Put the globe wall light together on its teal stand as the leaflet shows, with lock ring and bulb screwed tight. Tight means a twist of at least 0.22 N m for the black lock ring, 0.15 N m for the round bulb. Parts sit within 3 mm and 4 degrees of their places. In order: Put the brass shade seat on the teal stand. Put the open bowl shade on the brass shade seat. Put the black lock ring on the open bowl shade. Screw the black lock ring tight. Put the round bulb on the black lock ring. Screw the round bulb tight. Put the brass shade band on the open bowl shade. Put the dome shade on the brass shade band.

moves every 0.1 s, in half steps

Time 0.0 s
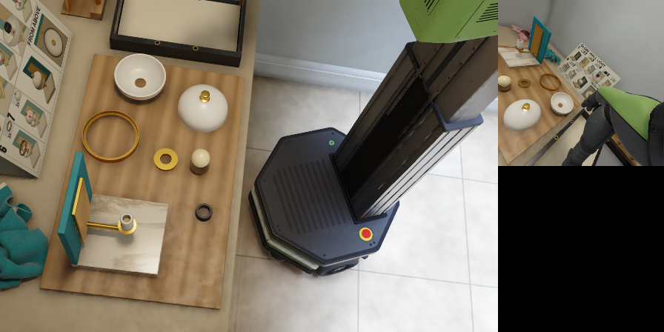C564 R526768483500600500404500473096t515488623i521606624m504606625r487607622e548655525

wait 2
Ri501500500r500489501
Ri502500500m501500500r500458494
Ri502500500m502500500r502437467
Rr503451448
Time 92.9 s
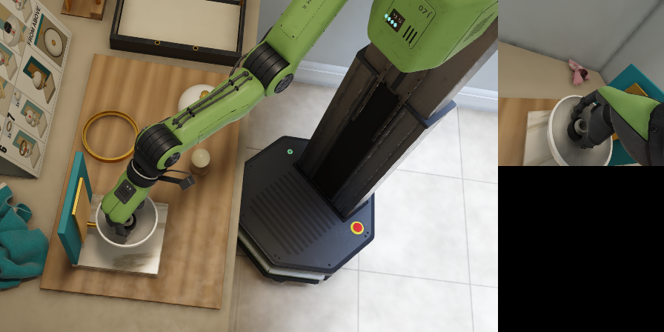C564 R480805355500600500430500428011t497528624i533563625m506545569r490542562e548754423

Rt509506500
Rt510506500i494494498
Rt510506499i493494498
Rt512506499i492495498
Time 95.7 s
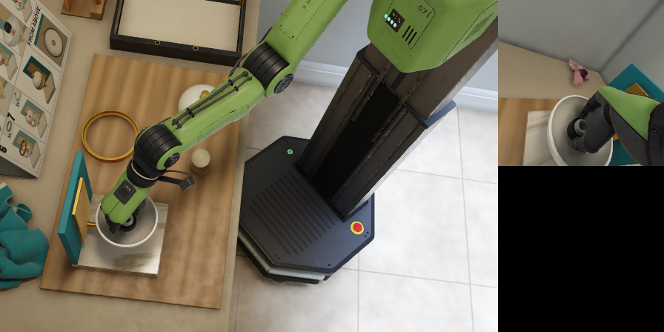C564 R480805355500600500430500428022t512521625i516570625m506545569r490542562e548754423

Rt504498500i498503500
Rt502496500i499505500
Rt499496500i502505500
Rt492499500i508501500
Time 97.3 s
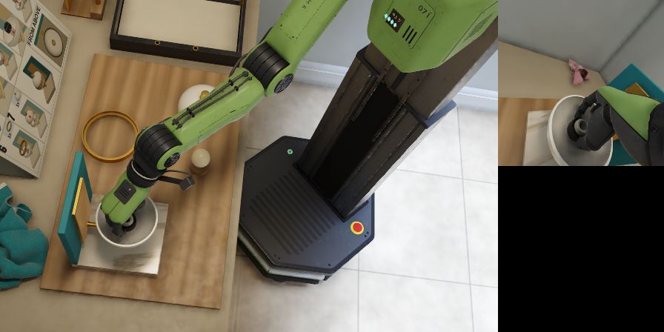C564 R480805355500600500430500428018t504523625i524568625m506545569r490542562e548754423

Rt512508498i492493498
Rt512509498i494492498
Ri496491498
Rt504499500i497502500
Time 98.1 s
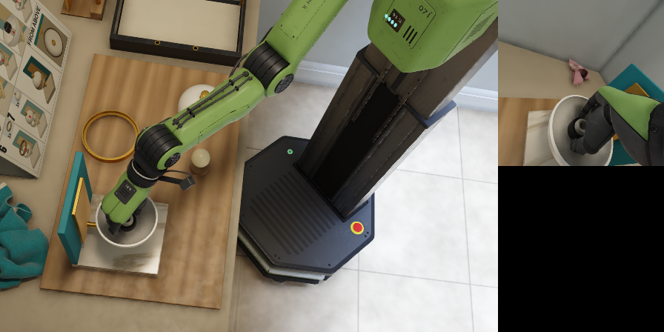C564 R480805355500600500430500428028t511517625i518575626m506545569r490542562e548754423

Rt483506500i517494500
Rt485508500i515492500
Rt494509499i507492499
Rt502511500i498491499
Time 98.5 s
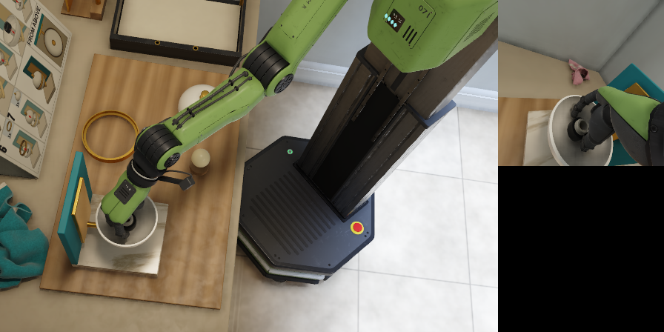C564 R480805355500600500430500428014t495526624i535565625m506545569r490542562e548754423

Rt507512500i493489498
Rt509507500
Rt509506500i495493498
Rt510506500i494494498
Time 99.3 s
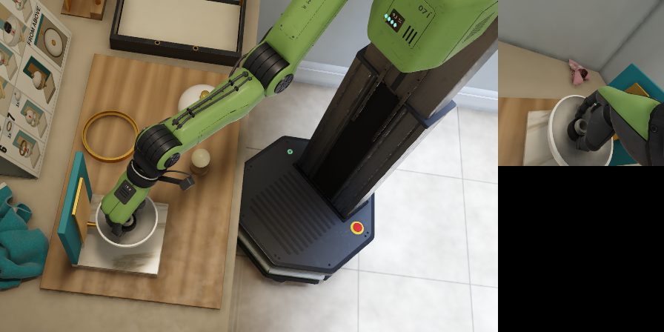C564 R480805355500600500430500428020t506522625i524568626m506545569r490542562e548754423

Rt512509498i492492498
Rt511510498i494491498
Rt505500500i496501500
Rt502498500i498503500
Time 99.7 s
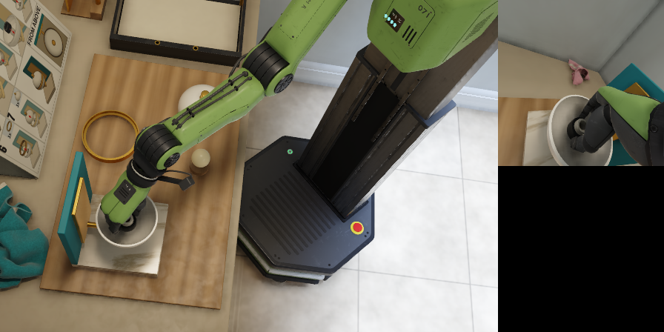C564 R480805355500600500430500428023t514520625i516571626m506545569r490542562e548754423

Rt501496500i499505500
Rt498497499i503503499
Rt491500500i510500500
Rt484504500i515496500
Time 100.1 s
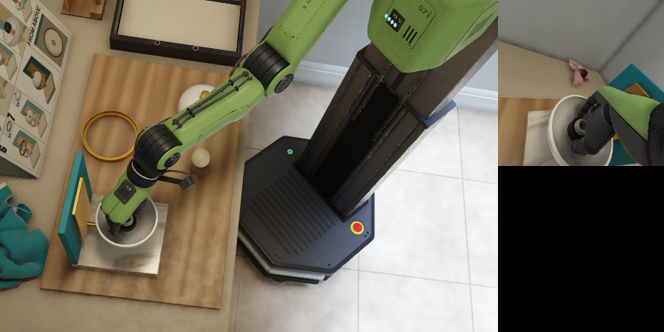C564 R480805355500600500430500428027t508517625i522574626m506545569r490542562e548754423

Rt483508500i516492500
Rt489509500i509492500
Rt499510499i502491499
Rt506511499i495490498
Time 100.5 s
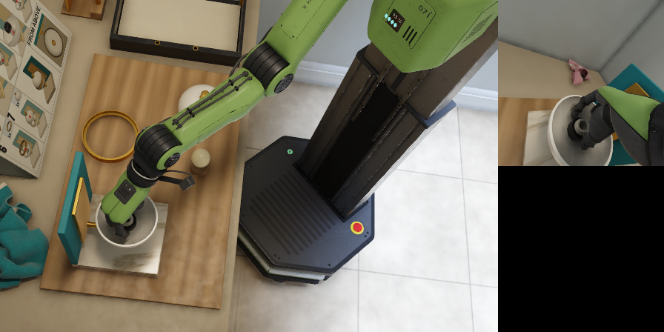C564 R480805355500600500430500428011t496528625i533564625m506545569r490542562e548754423

Rt508511500i494490498
Rt509506500i495493498
Ri494494498
Rt510505500i493495498
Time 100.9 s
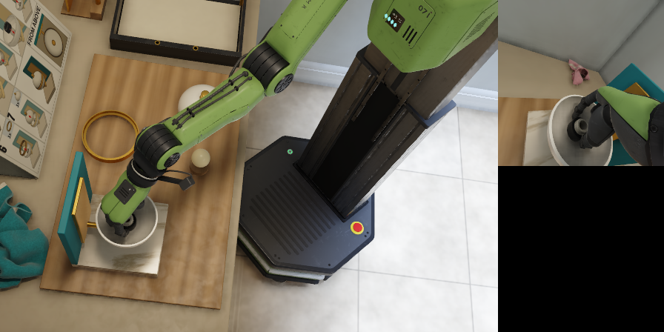C564 R480805355500600500430500428012t498527624i530564625m506545569r490542562e548754423

Rt511505499i492495498
R500500500t512506499i492495498
Rt513507498i492494498
Rt513508498i493493498
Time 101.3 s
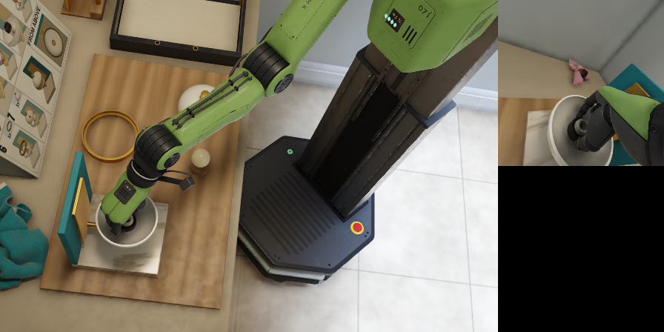C564 R480805355500600500430500428020t507522624i521569625m506545569r490542562e548754423

Rt512509498i494492498
Ri496491498
Rt504499500i497502500
Rt502496500i499505500
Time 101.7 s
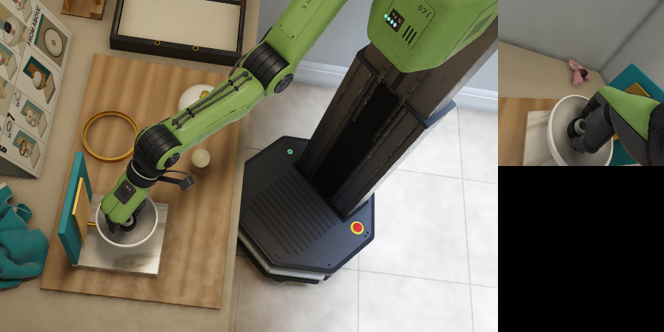C564 R480805355500600500430500428023t514520625i515571626m506545569r490542562e548754423

Rt500496500i501505500
Rt494498500i507502500
Rt486502500i513498500
Rt482507500i516493500
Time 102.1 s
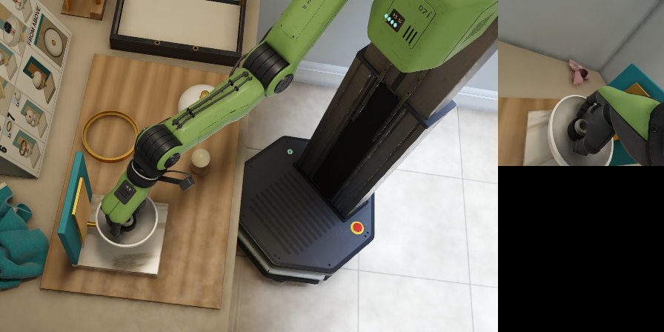C564 R480805355500600500430500428026t504518625i525573626m506545569r490542562e548754423

Rt487509500i513492500
Rt495510499i505492499
Rt504511500i498490499
Rt508511500i494489498
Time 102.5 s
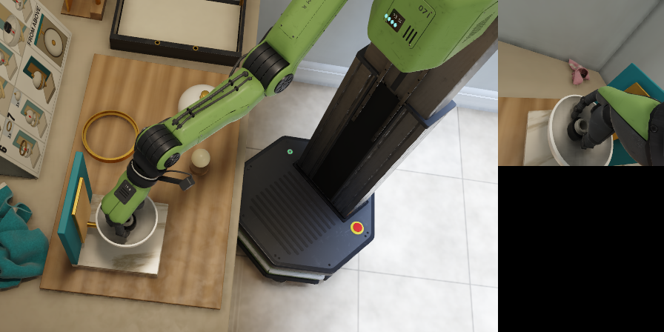C564 R480805355500600500430500428011t496528625i533563625m506545569r490542562e548754423

R500500500t509507500
Rt509506500i494494498
Rt510506500i494494498
Rt511506499i493495498
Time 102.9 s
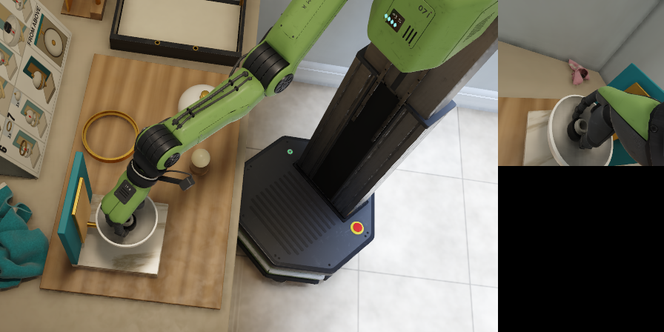C564 R480805355500600500430500428014t499526625i530564625m506545569r490542562e548754423

Rt512506499i492495498
Rt512506498i491494497
Rt513508498i492493497
Rt512509498i493492498
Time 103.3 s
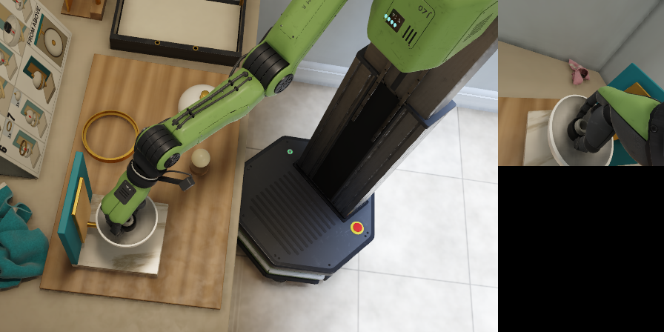C564 R480806355500600500430500428020t509522624i520569625m506545569r490542562e548754423

Rt510510498i495492498
Rt504499500i496501500
Rt502496500i498504500
Rt501495500i500505500
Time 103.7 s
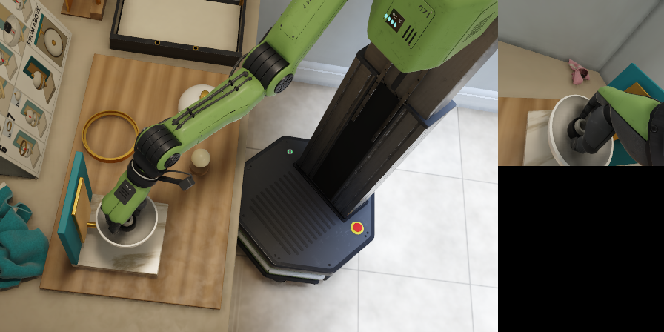C564 R480805355500600500430500428025t514519625i515573625m506545569r490542562e548754423

Rt497497500i504503500
Rt489501500i511499500
Rt483505500i516495500
Rt483508500i515492500
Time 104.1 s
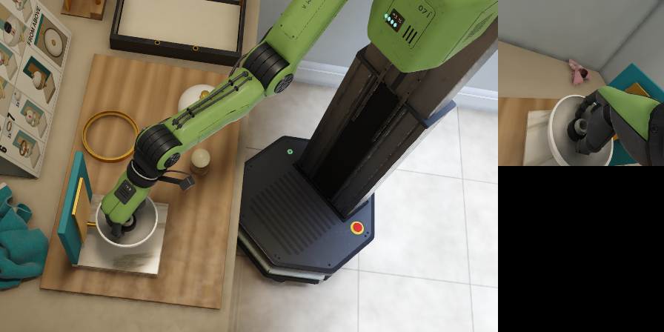C564 R480805355500600500430500428024t500519625i529572626m506545569r490542562e548754423

Rt491509500i508492500
Rt501510500i500491499
Rt508512500i495489498
Rt508511499i494490498
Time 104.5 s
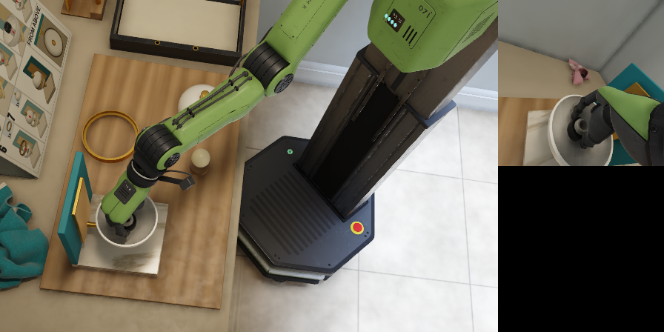C564 R480805355500600500430500428011t497528625i533563625m506545569r490542562e548754423

Rt509506500i495493498
Rt509506500i494494498
Rt511505500i493494498
Rt512506499i492495498
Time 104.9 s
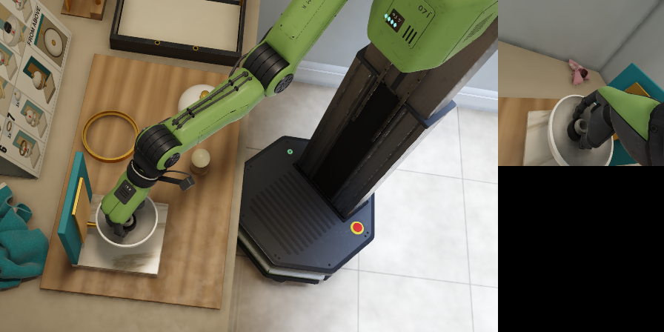C564 R480805355500600500430500428015t500525625i529566626m506545569r490542562e548754423

Rt513506499i492494498
Rt513507498i491493497
Rt512509498i492492498
Rt511510498i494491498
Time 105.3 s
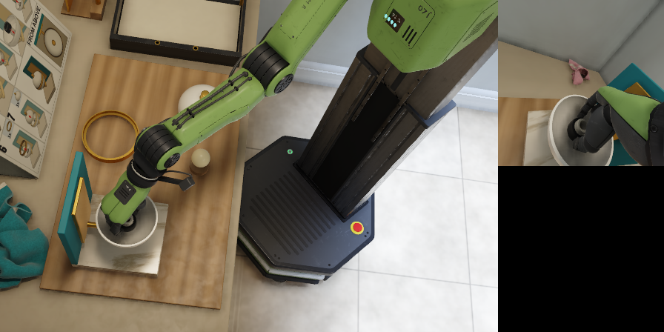C564 R480806355500600500430500428022t510521625i518570626m506545569r490542562e548754423

Ri496491498
Rt503498500i498502500
Rt501496500i499505500
Rt499496500i502504500
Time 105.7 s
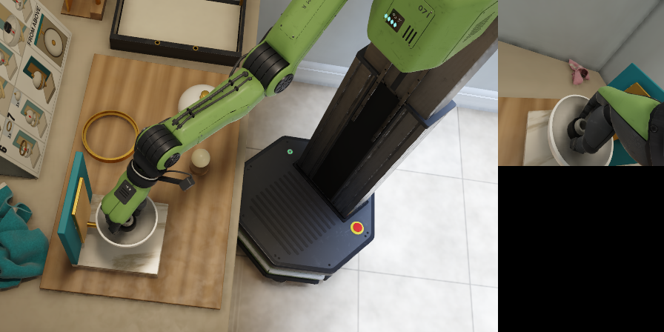C564 R480805355500600500430500428026t514518625i515574626m506545569r490542562e548754423

R500500500t492499500i508501500
Rt485503500i514497500
Rt483507500i517493500
Rt488509499i511492499
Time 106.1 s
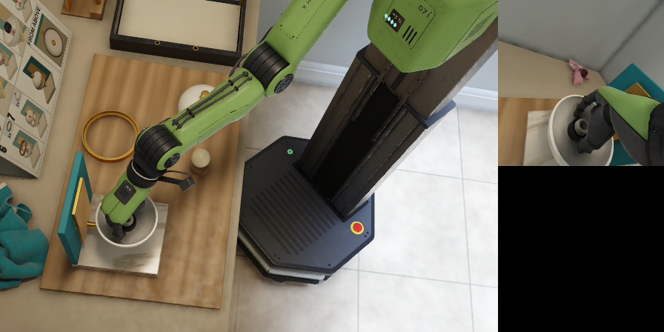C564 R480806355500600500430500428021t497521625i532570626m506545569r490542562e548754423

Rt497510499i503491499
Rt505511500i496490499
Rt508511500i494489498
Rt509507500i495493498
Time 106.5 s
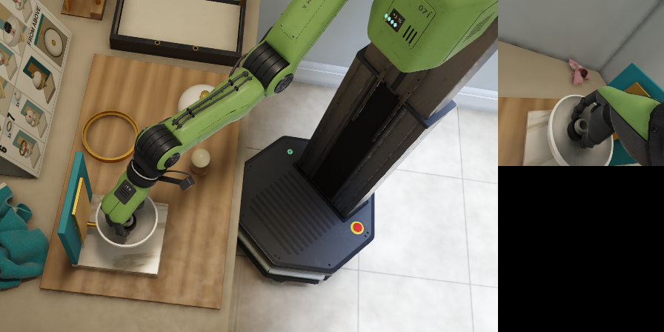C564 R480805355500600500430500428010t497528625i532563625m506545569r490542562e548754423

Rt509506500i495494498
Rt510505500i494495498
Rt511505499i493495498
Rt513505499i492495498
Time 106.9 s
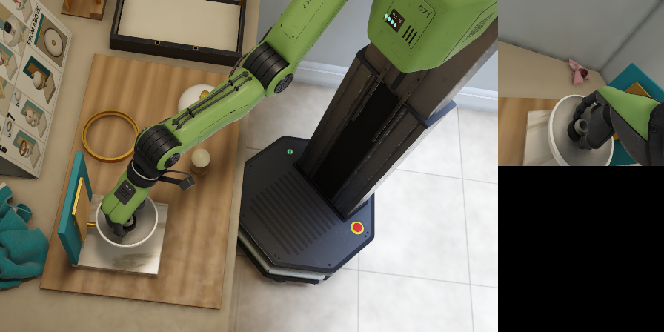C564 R480806355500600500430500428015t500525624i528566625m506545569r490542562e548754423

Rt513506499i491495498
Rt514507499i492494498
Rt514509499i493493498
Rt513509498i495492498
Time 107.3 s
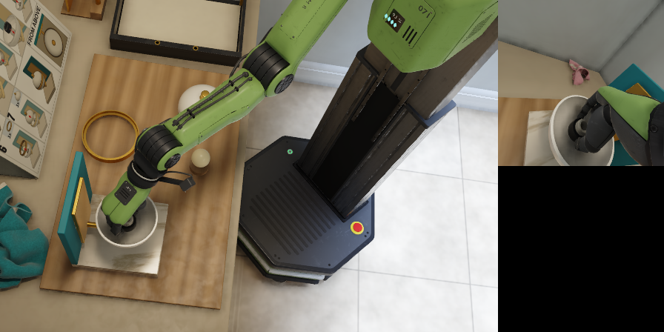C564 R480806355500600500431500428020t507522624i518569625m506545569r490542562e548754423

R497500503500502500500t509508498i497493498
Rt508502499i498499499
Rt507496500i498505500
R499498504i499506500
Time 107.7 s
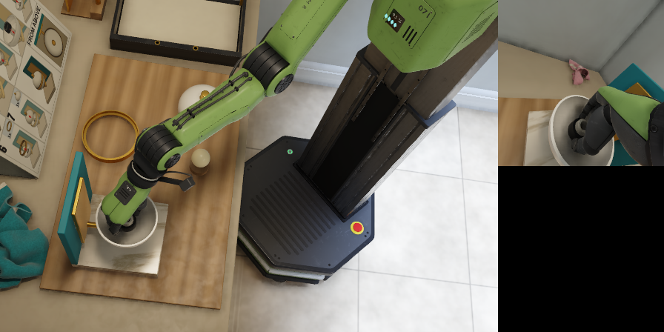C564 R480806355500600499430500428025t513518624i515572625m506545569r490542562e548754423

Rt503497500i499504500
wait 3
Rm500500501
Rt500501500i500501500m500499505r500499503
Rr500498504
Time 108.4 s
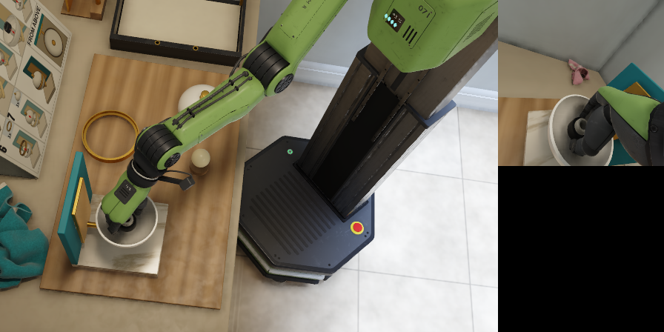C564 R480806355500600499430500429028t515517624i515575625m506544571r490541563e548755423

Rt500505500i500496500
hold
Ri500495500
Rt500499500i501500500
Rt501503500i501496499m500500499r500500499
Rt501505500i501494499m500500497r500500497
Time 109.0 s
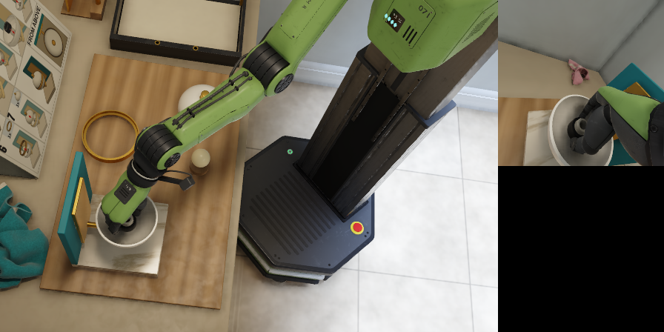C564 R480805355500600499430500429024t515520624i515572625m506544574r490540566e548755423

R500500500t500504500i500496500
Rt500503500i500497500m500500497r500500497
Rm500500497r500501498
Rt500504499i500495499r500501498
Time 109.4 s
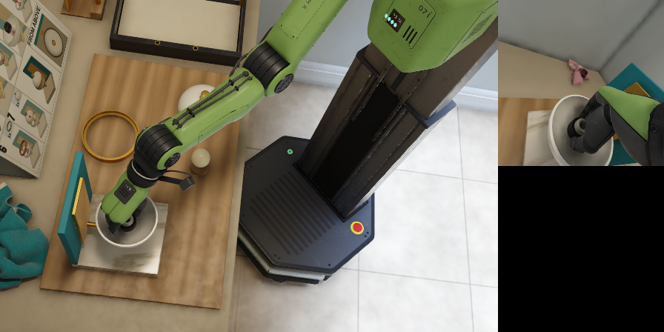C564 R480805355500600499430500429023t515520624i515572625m506544570r490540562e548754423

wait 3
Rt500505500m500500499r500501499
hold
Ri501495499
Rt500506499m500500499
Ri501494499r500500499
hold
Rm500500499
hold
Rt500506499
Ri500493499m500501499r500500499
Rt501508499i501492499m500500501r500500501
Rt500498500i500502500m500500502r500500502
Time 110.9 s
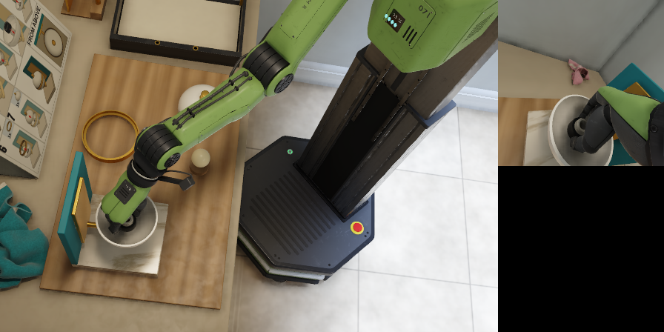C564 R480805355500600500430500429022t515521624i515571625m506544566r490542559e548754423

Rt499495500i501505500m500499503r500500503
Rt494496500i505504500m500500503r500500503
Rt487500500i513500500m500500503
Rt483506500i517494500r500499502
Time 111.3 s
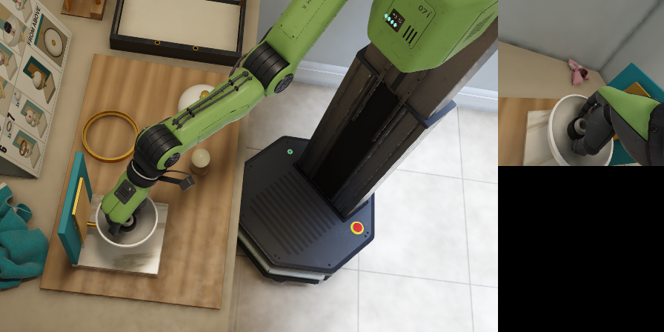C564 R480806355500600500430500429028t509517624i522575625m506544570r490542562e548755423

Rt485509500i515492500m500500502
Rt493509500i506491499r500500501
Rt502510500i498490499r500500501
Rt507511500i493489498m500500501
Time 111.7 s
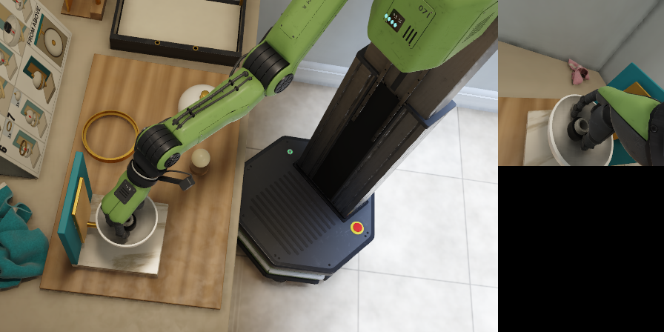C564 R480806355500600500430500429012t496527625i534564625m506544572r490541564e548755423

Rt509507500r500500501
Ri495494498
Rt509505500i494495498m500500501
Rt511504499i493496498r500500501
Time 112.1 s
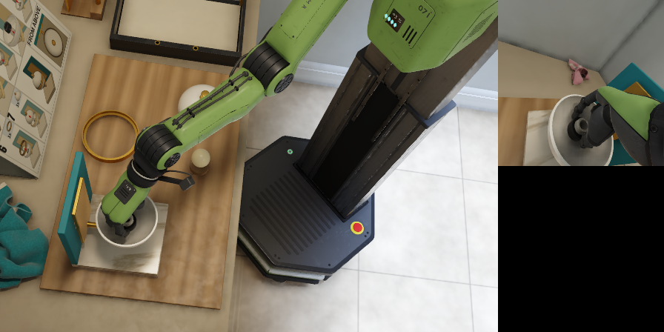C564 R480806355500600499430500429010t497528624i531563625m506544573r490541565e548755423

Rt514504499i492496498
Rt516504499i491496498
Rt518505500i491496499
Rt518506500i491495499
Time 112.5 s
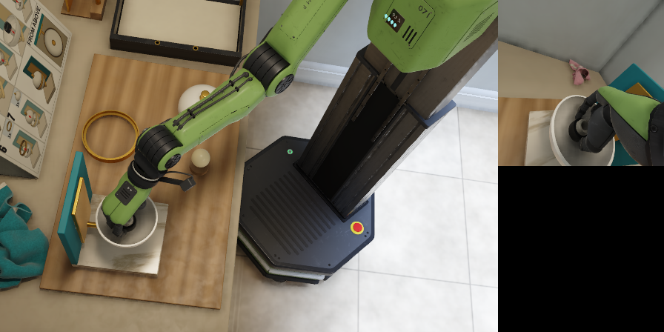C564 R481806355500600499431500428016t500524623i523567625m506544573r490541566e548755423

Rt519508500i493494499
Rt515508499
Rt508504499i497498499
Rt505497500i497504500
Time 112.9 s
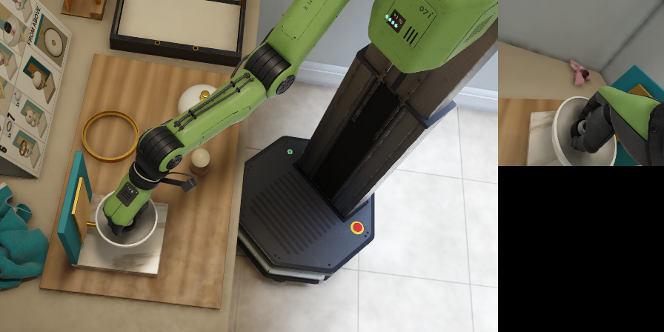C564 R481806354500600499431500428019t515522624i516569625m506544573r490541566e548755423

Rt503494500i498507500
Rt501495500
Rt499497500
Rt498499500i501501500
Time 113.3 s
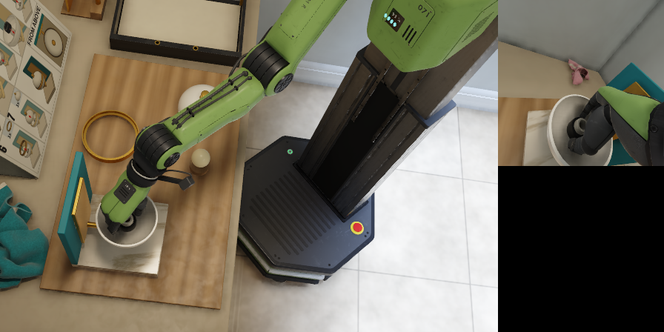C564 R480805355500600499430500429028t517517624i514576626m507544573r490541566e548754423

Rt498499500
Rt501500500i499500500
Rt500501500i500501500m500500501
Rt499500500r500499500
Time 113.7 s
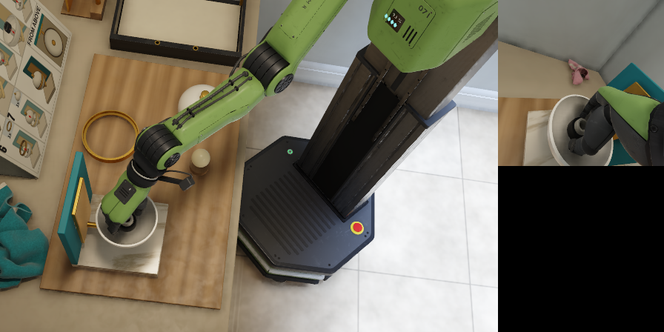C564 R480805355500600499430500429029t516516624i514576626m506543574r490541566e548754423

Rt499502500i501497500
Rt499505500i500494500
hold
Rt500504500i500494500
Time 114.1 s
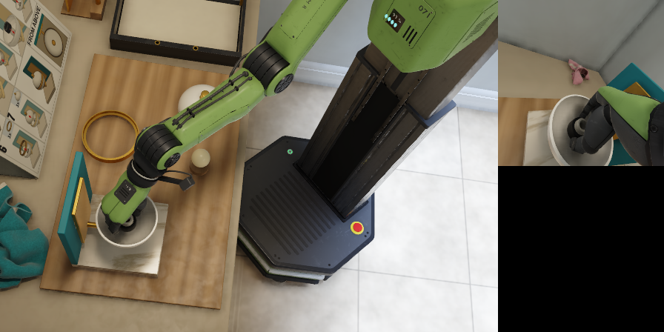C564 R480806355500600500430500429022t515520624i515572626m507543574r490540566e548755423

Rt500501500i500497499
Rt501516497i502483496m500500498r500500499
Rt503530491i505470489m500500497r500500497
Rt504538486i506463484m500500497
Rm500500497r500500497
Rt503538485i503463483m500500497r500500497
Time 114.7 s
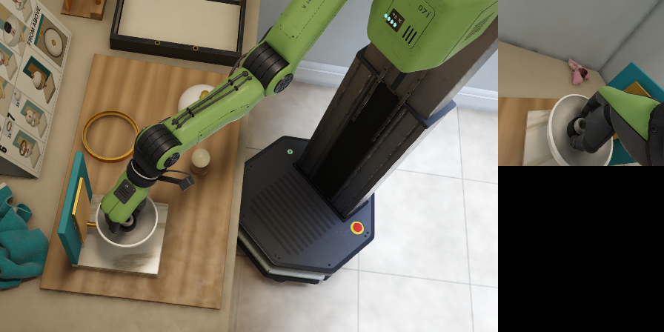C564 R480806355500600499430500429019t515523624i516569625m507544571r490540563e548755423

Rm500500497
Rm500500497r500500497
R500498500497504497500
R500498500496508496500t504537485m500500497r500501497
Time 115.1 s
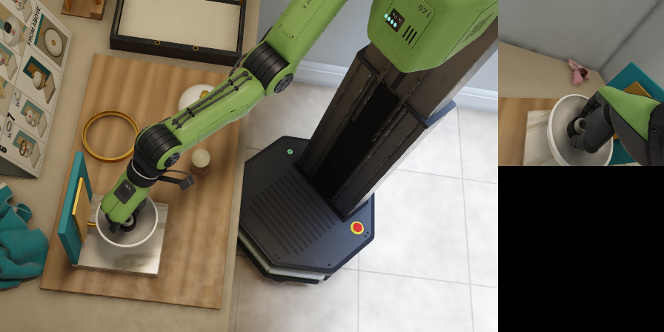C564 R480806355501600499429500429019t515523624i517570625m507544567r490540559e548755424

R500500500496510496500
R501498499496510496500t505537485m500500497
R501498501496510496500t506537485i504463483m500501498r500501499
R501498501496510496500
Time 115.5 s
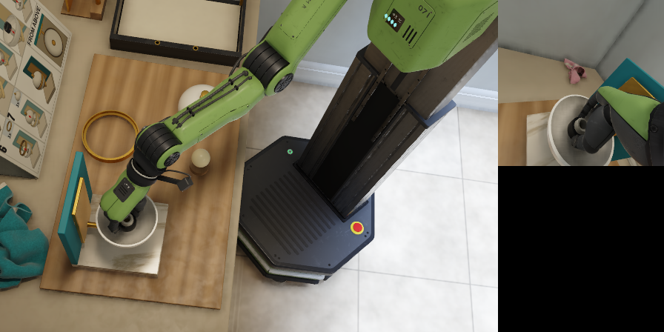C564 R480806355504600495424500434019t513523624i517570625m507544564r490541557e548755424

R501498501496510496500
R500498503493510496500t509537486r500501499
R500500503493510496500
R499500501496510496500
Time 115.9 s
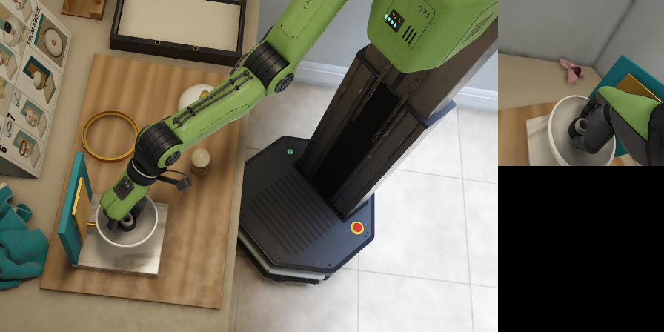C564 R480806355506599491420500440019t511523624i516570625m507545563r490543556e548755425

R499500501497508497500t512537485
R500500503497506497500
hold
R500500500500498500500t514538485i506463484
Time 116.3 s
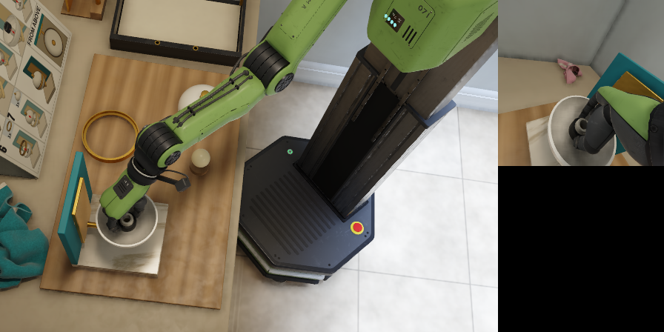C564 R481806355508599489418500442019t510523624i516570625m507545563r490543556e548755425

R500500500501498501500
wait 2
Rt516538485i507464485
Rt511526492i504475492
Rt503506499i501494499
Rt500499500i500501500
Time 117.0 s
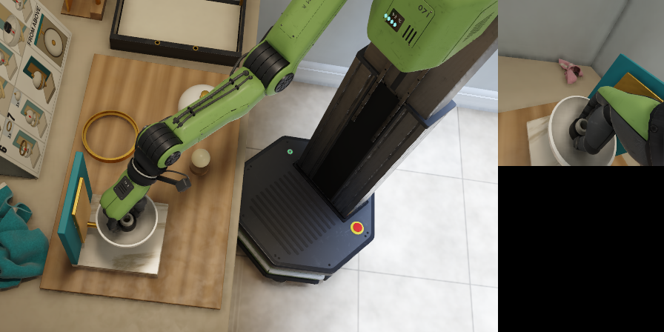C564 R481805355507599490419500441021t509522624i515571625m507545563r490543556e548755424

Rt500498500i499502500
Rt501497500i500503500
Rt502494500i500504500m500500501r500500501
R499500501t504493500i500508500m500499505r500499505
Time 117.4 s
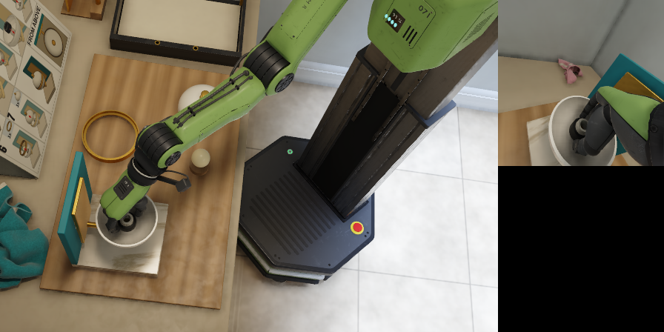C564 R481806355507599490419500442028t510517624i514575625m507544564r490543556e548755424

Rt504496501i500504500m500500506
Rt504499501m500500506r500499505
Rm500500506r500499505
R500494500501498501500r500499505
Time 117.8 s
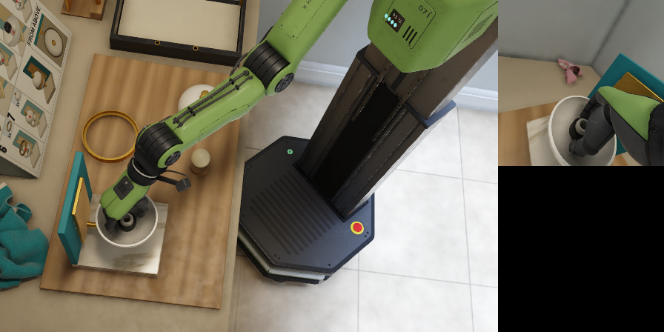C564 R481806355507599490419500442032t514515625i514578625m507544572r490541563e548755425

R500480500504492504500
R501462499507486507500m500500501
R504448501510480510500
R510444510510478510500t501495500i501506500
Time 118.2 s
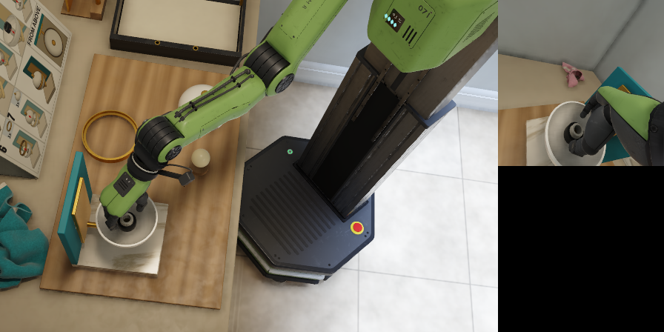C564 R481797355503600496426499433032t514515625i514579625m507544574r490541566e548755424

R522454529510484507500
R535468550
R545480569503502500500
R553488577501504501500t500499500
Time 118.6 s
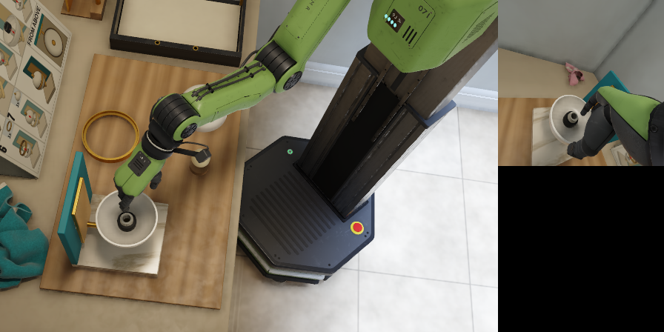C564 R488791366500600499428500430039t515510625i515584625m507544574r490541566e554760430

R562500583500506500500
R568512585501508499500
R570524585501508499500
R572534584501506499500
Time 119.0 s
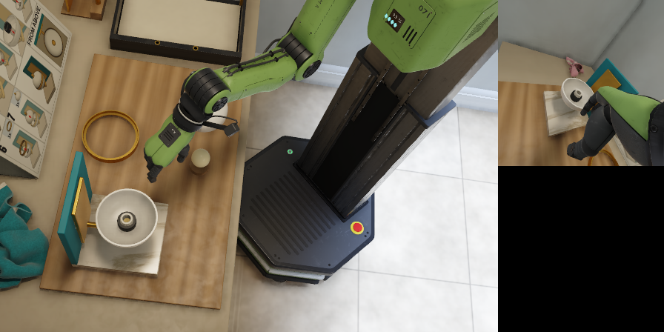C564 R502794384500600499425499434040t515509625i515584625m507544574r490541566e567769444

R569542581500506500500
R566542576500506500500
R560540567501506499500
R552536556501504499500
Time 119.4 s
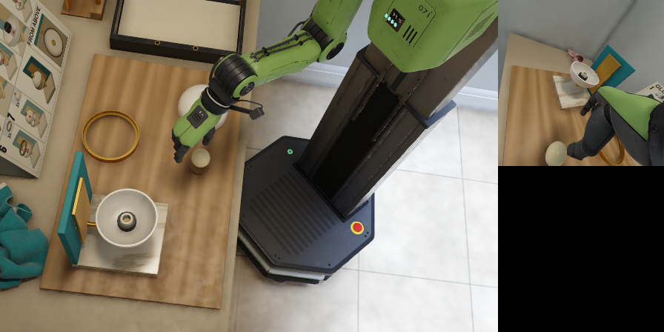C564 R515802398500600500422500437040t515509625i515584625m507544574r490541566e583772460

R534540536
R519542518
R507540504
R503530500
